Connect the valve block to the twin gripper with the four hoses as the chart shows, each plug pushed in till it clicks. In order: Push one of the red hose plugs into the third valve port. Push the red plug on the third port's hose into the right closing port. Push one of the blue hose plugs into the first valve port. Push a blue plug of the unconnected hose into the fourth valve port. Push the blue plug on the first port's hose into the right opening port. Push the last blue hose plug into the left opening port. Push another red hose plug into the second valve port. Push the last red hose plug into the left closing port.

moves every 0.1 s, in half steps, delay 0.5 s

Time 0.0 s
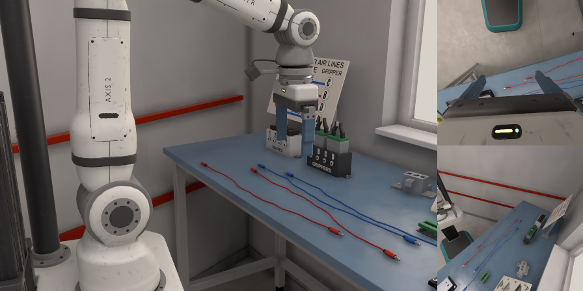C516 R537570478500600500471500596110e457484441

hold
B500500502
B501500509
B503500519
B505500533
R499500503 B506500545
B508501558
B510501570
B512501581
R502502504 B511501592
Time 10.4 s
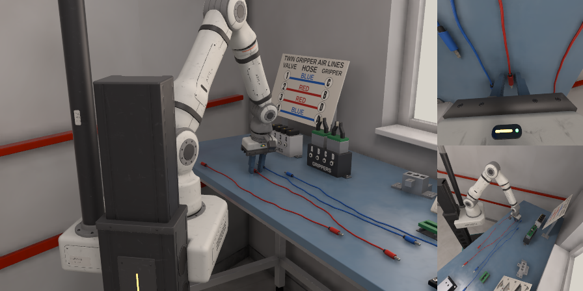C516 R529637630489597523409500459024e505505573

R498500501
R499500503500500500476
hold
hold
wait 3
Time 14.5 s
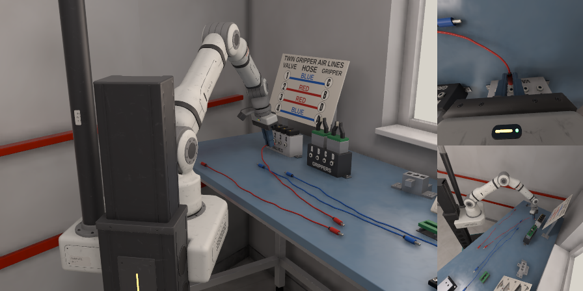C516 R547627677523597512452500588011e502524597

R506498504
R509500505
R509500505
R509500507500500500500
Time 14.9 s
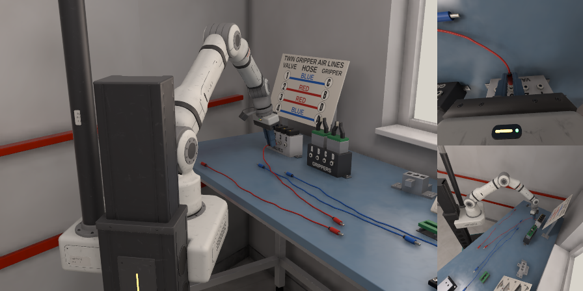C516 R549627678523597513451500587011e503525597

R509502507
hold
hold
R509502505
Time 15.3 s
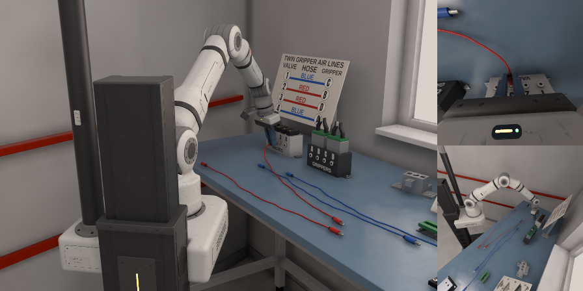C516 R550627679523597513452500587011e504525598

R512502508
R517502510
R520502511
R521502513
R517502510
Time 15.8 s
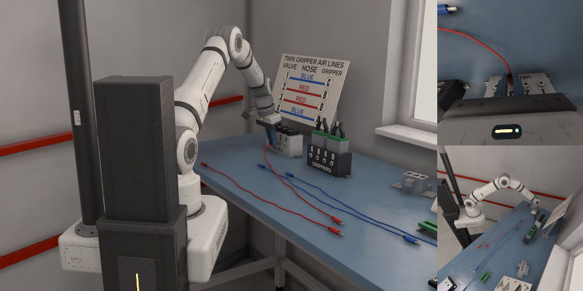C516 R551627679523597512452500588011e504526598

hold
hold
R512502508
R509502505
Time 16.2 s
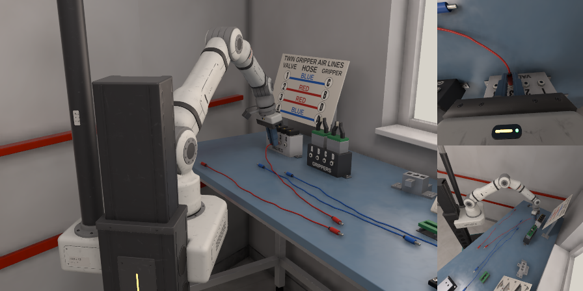C516 R552627680522597512452500588011e505528599

R505502502
R503502501
R501502502
hold
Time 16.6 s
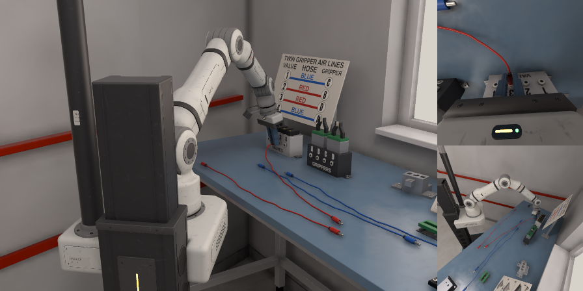C516 R552627680521597511452500588011e506528599

hold
R497500499
R495500498
hold
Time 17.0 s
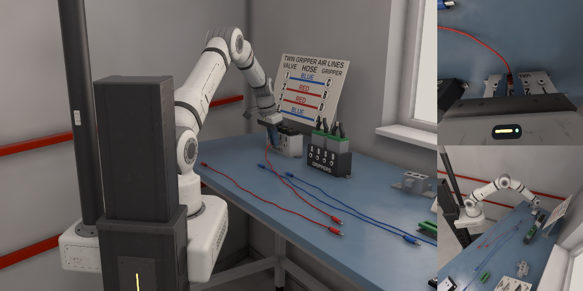C516 R552627680522597513452500588011e505527598

hold
R499498498500500500500
hold
hold
hold
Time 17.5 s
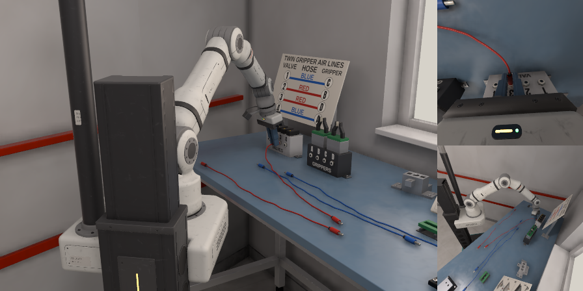C516 R552627680523597513452500587011e505527598

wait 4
R500498500500500500513
hold
hold
hold
R499500498
R494488496
R485470491
R479446470498506501500
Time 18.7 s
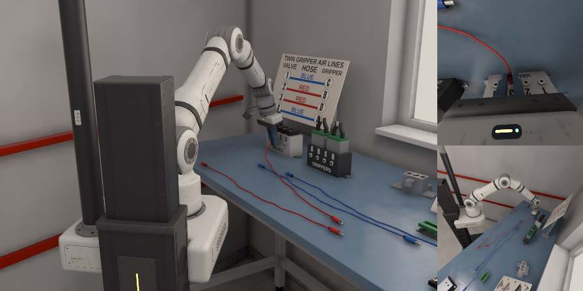C516 R552627680523596513451500587014e505527598

R482432440498516501500
R494438407500528500500
R508462382500536500500
R517486369500542500500
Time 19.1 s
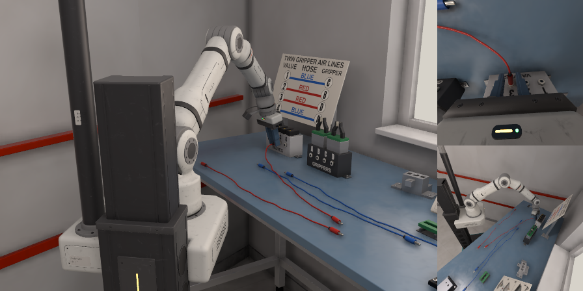C516 R552627680523596513451500587024e504526598

R525498366498544501500
R527502366498544501500
R527504367498544501500
R525506366498544501500
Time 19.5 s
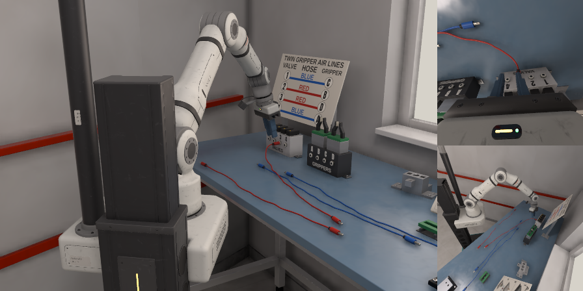C516 R549615669524596511460500592024e501514589

R527506366500544500500
R527504366500544500500
R527504366498544501500
R525504366498544501500
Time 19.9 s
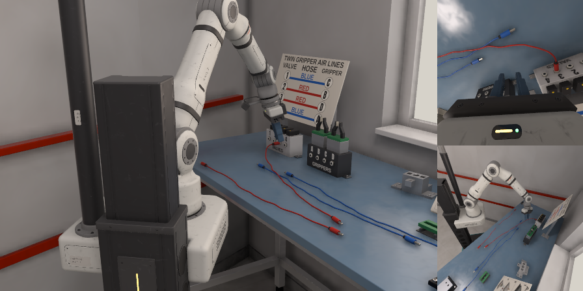C516 R553613643526597503489500599024e500504575

R526506368498544501500
R526504368498544501500
R526504368498544501500
R525506366499544498500
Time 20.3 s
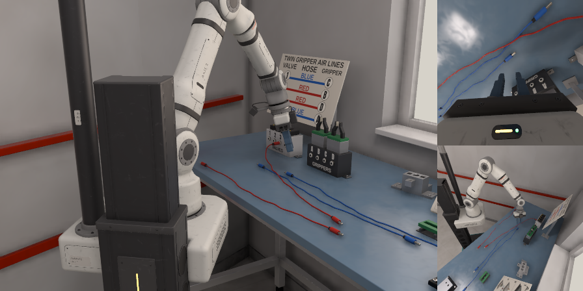C516 R558615616526597496519499598024e501497563

R523506367499544498500
R524506369498544501500
R526504368498544501500
R526508368498542501500
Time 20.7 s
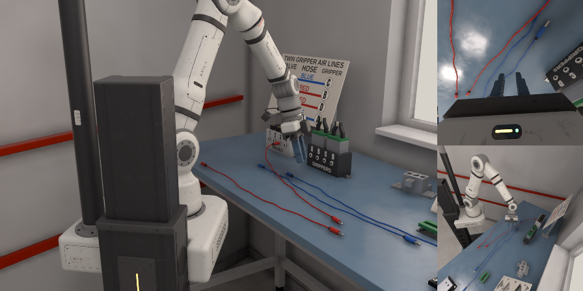C516 R564616589522597488548500588024e502494552

R524510371497542499500
R521524388497538499500
R517542411498534501500
R512546441498524501500
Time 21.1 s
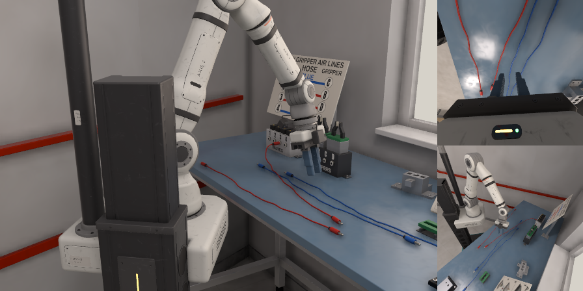C516 R568617563518597482572499569024e504492543

R507536471
R501518493499504498500
R500506500
hold
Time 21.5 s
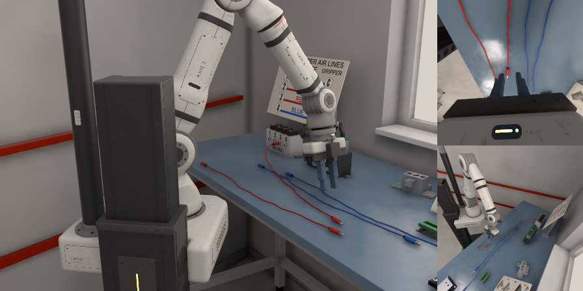C516 R573620537512597478589500546024e509492534

hold
hold
R502516504
R505532507500502500500
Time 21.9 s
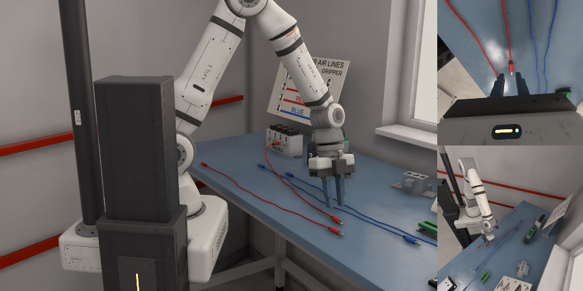C516 R574627530509597476593500535024e516496533

R505540507
R502538506
R499532503
R500526500500500500476
R502514499
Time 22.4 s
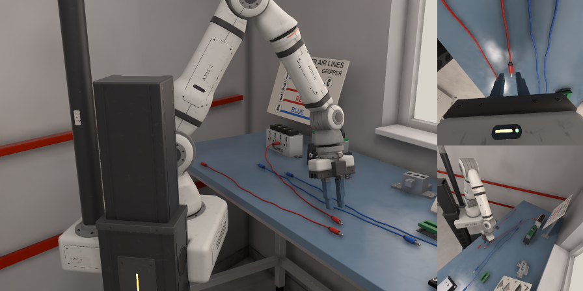C516 R575628530509597476594500535024e517496533

hold
hold
hold
hold
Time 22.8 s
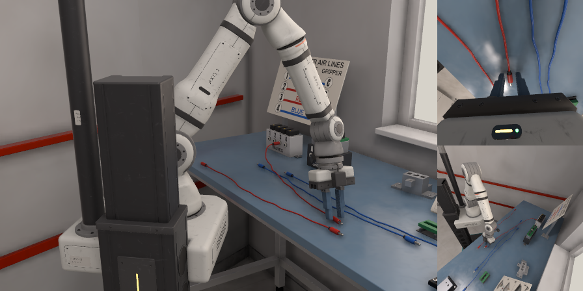C516 R575636531509597476594500534024e523500535

R499500498
R499484498
R499462503500496500500
R501440517500480500500
R502430536500462500500
R501438565500446500500
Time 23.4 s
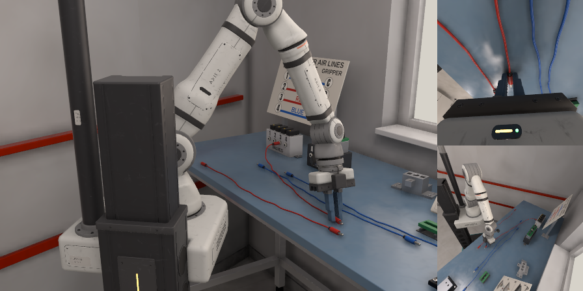C516 R575637531509597476594500534011e524501535

R501454591500436500500
R499476608500432500500
R500490615500432500500
R498498616501432502500
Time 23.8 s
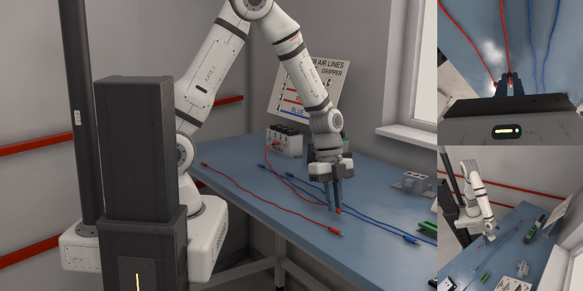C516 R575629533511597477591500542011e519498534

R496498616503432501500
R496500616503432501500
R497500618502432499500
R497502618502432499500
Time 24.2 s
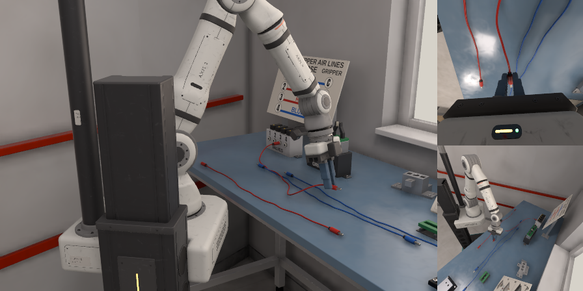C516 R575621551520596483564500577011e509493538

R499502617502432499500
R504506613502432499500
R514514607500436500500
R529526592501446502500
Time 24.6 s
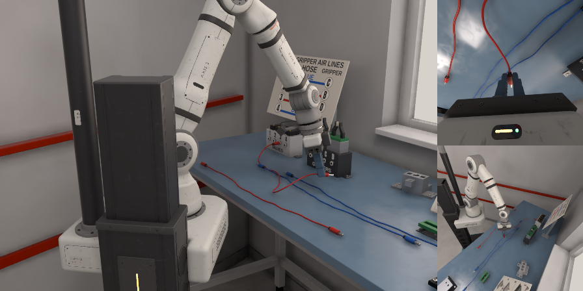C516 R574620574525597494522500598011e508494545

R539534573501458502500
R535530544502476499500
R522520521
R509508505
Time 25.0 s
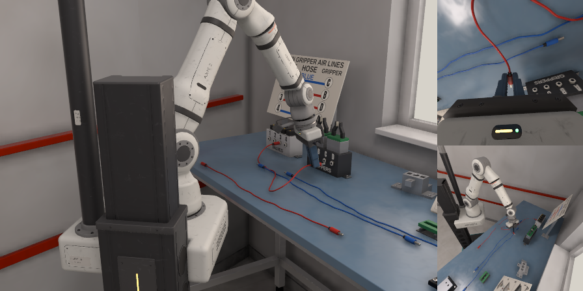C516 R574621598525597506475500597011e509497553

R504502500
hold
hold
hold
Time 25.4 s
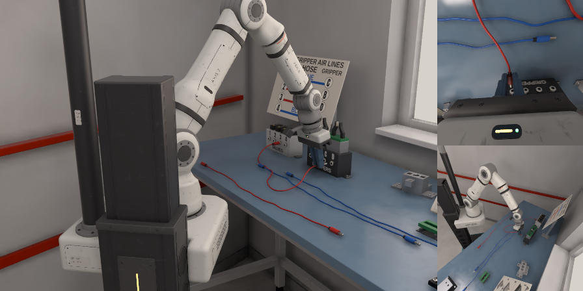C516 R580627611523597512451500587011e517504562

R503498501
R505498502
R506500504
R508500503
R509500505
R509500505
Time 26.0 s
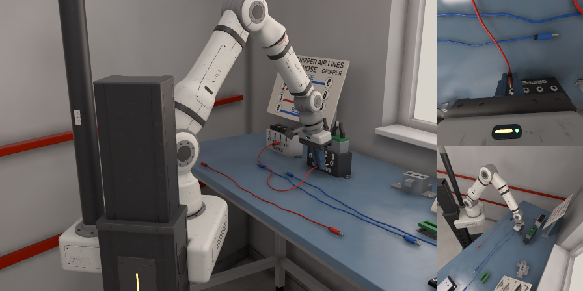C516 R581627611523597513452500587011e518505562

R509500505
R508500503
R508500503
R506500504
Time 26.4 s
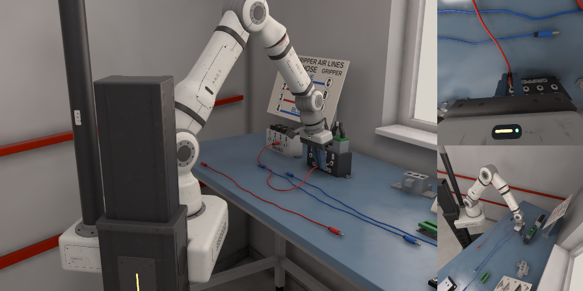C516 R582627612523597513452500587011e518506563

R506500504
R508498503
R510498504
R513500505
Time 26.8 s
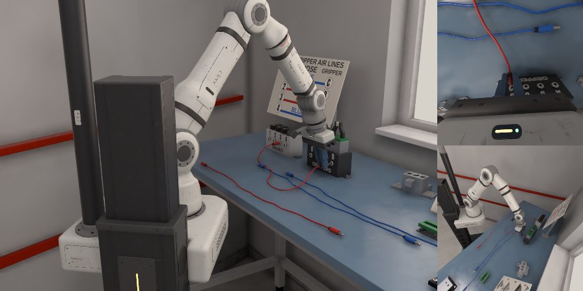C516 R584627613523597513452500587011e519507563

R512500504
hold
hold
hold
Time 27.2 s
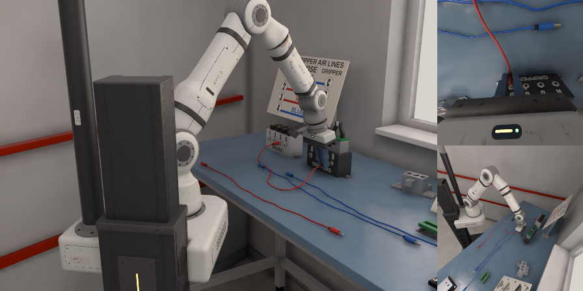C516 R585627613522597512451500587011e520507564

R507500501
R512500504
R516500506
R518500508
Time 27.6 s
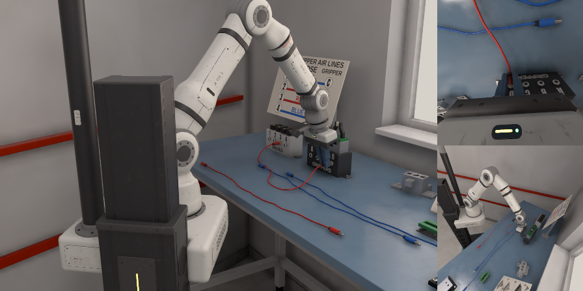C516 R586627614522597513451500587011e521508564

R521500509
R522500511
hold
hold
R510500504
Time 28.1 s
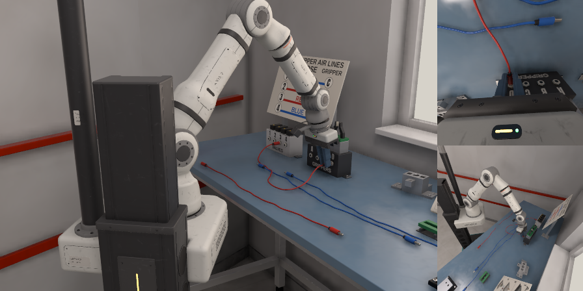C516 R587627615522597512451500587011e521508565

R507500501
R504500498
R499500498
hold
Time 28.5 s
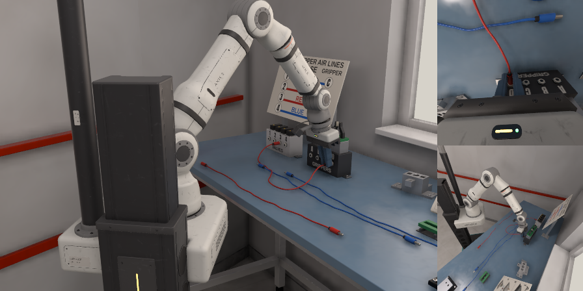C516 R588627615521597512451500587011e522509565

hold
hold
R498498496
R497498497
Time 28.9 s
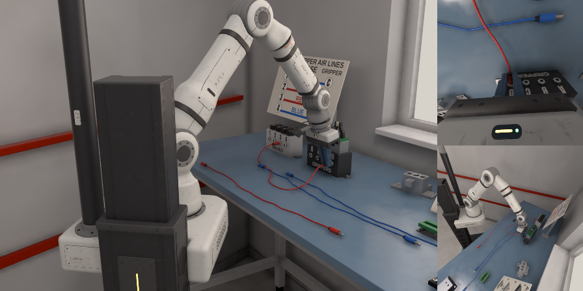C516 R588627615522597512451500587011e522509565

hold
hold
R499498498500500500500
hold
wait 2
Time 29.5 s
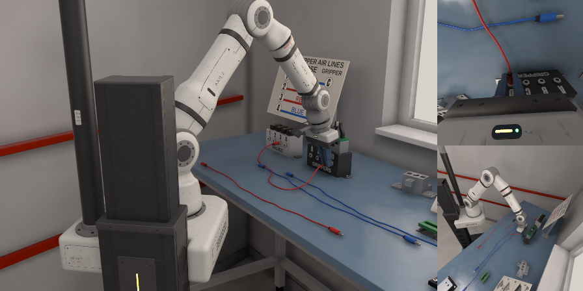C516 R588627615523596513451500587011e521508564

R500500500
hold
hold
hold
R500500500500500500513
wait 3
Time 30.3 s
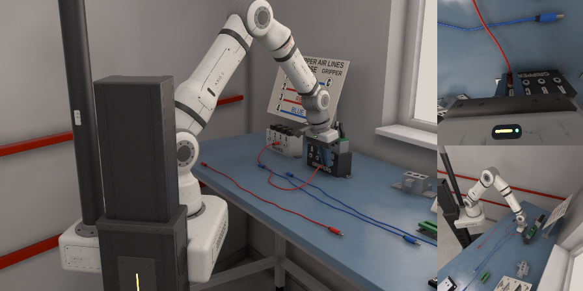C516 R588627615523596513451500587011e521508565

R497494499
R489476494
R477456492500496500500
R455440501500482500500
R438440517500464500500
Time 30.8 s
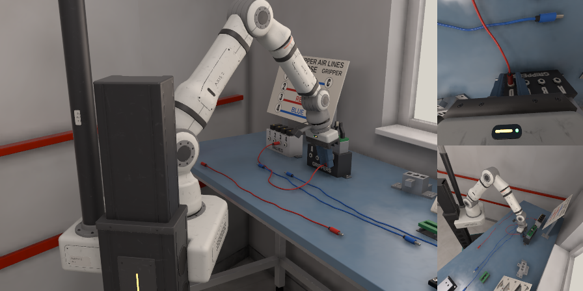C516 R588627615523596513451500587024e521509565

R424456536500446500500
R420478548498436501500
R420496557499432503500
R421504561501430502500
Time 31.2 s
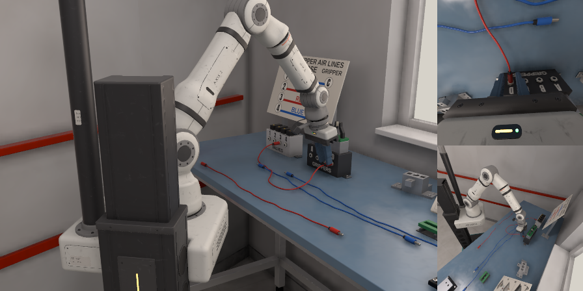C516 R585623614523596513451500587024e518506563

R420508559501430502500
R420510559500430500500
R420510559500430500500
R422512558500430500500
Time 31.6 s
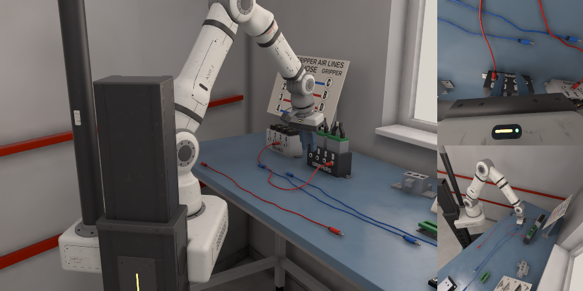C516 R571614620518597519425500566024e509499560

R423516556501432502500
R428526551501434502500
R440538542501440502500
R457544531502452499500
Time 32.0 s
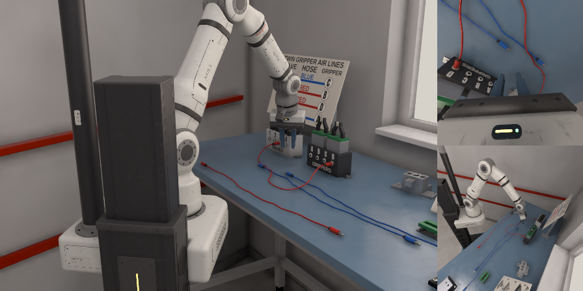C516 R555615632506597525403500523024e505499564

R476538516500470500500
R492524506500486500500
R498512501
hold
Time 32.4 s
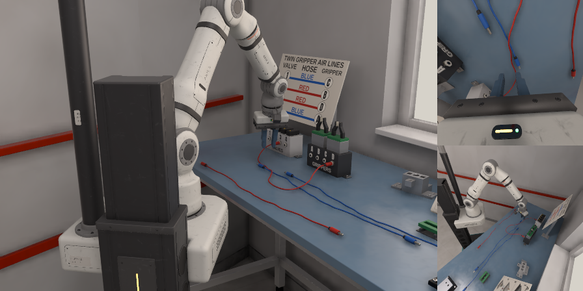C516 R540619643494597525403500476024e503502571

hold
hold
hold
R490512502
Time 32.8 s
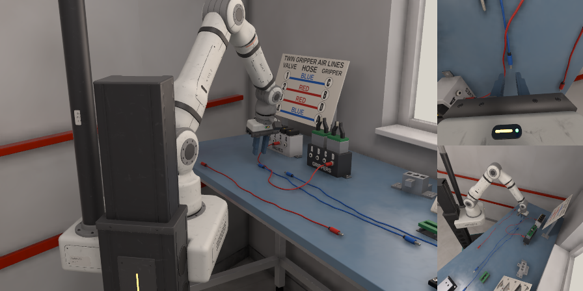C516 R534626647488597522411500453024e504507577

R481528506500498500500
R479538507
R486540504
R494532500
R497524499
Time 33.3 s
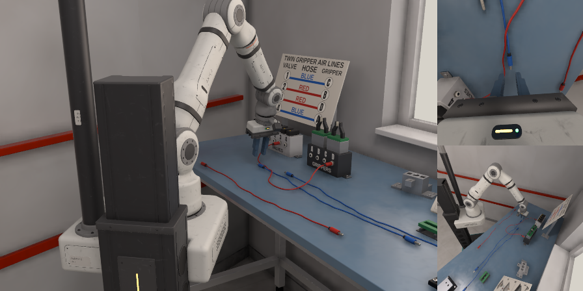C516 R533627647488597523412500453024e505507577

R505512496
R513504490
R517498484
R516498480
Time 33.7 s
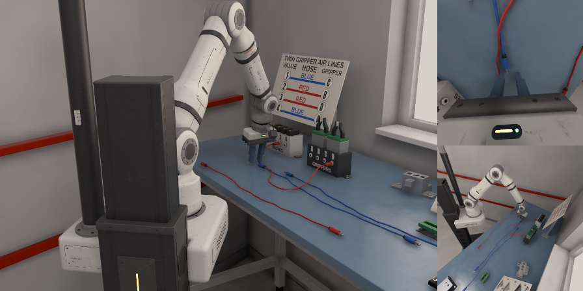C516 R530634648488597522412500453024e505510581

R514500477
R514500477
R513502479
R510502483500498500476
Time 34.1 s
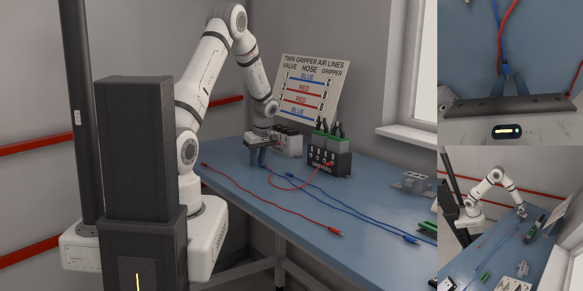C516 R531637648488597523412500453024e506511582

hold
hold
hold
R500500500
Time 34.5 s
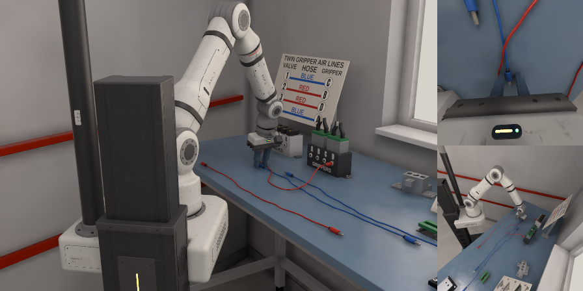C516 R534637643488597523412500453024e508510580

hold
R500498500
R500480500500502500500
R501460502500506500500
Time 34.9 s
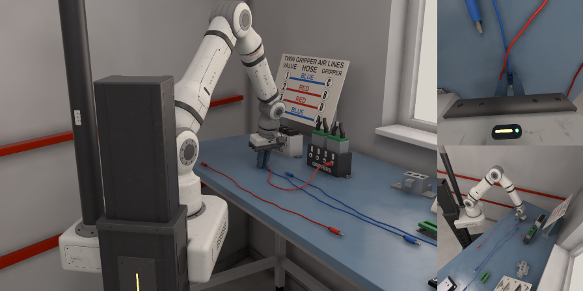C516 R536637641488597523412500452011e509510579

R500442511500522500500
R498438527500542500500
R495444550500558500500
R492456568500566500500
R491472582500568500500
R490484586503570501500
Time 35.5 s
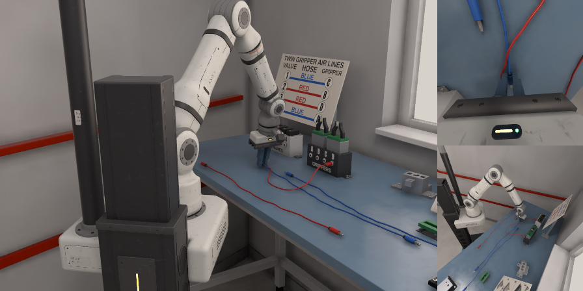C516 R536633641488597523411500453011e508508577

R488492587503570501500
R488496587502572499500
R490500586500572500500
R493504587500572500500
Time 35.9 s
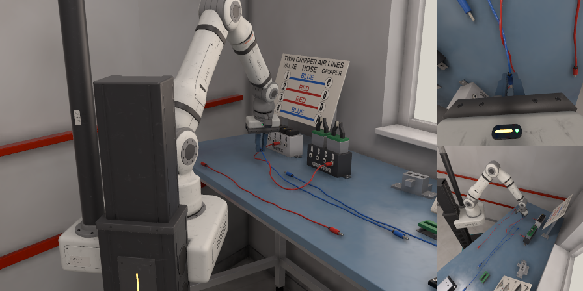C516 R535622650497597525401500487011e501504576

R500508584500570500500
R508514581502568499500
R522524569502558499500
R534532555502546499500
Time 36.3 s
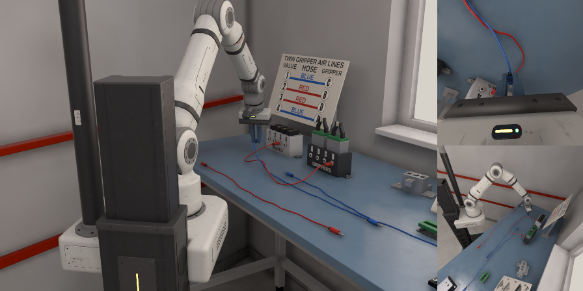C516 R532620667509597524406500535011e497509585

R532528535501526502500
R521518519
hold
hold
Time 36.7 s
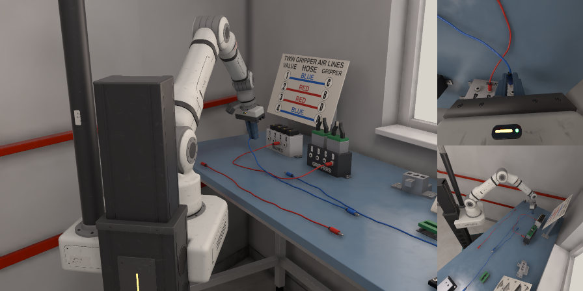C516 R532621684519597517434500575011e495521597

R502498499
hold
hold
hold
